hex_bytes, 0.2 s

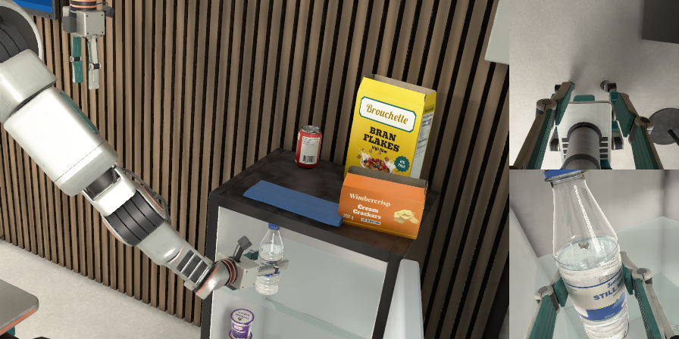R 122 834 1305, 66 22 72, 74 1 -68, 60. L -406 420 1453, 0 100 0, 74 0 -67, 60. Camera 1482, 4 40 91, 100 -9 0

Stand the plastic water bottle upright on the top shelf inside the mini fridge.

8008008008008008005C480080080080080080095C
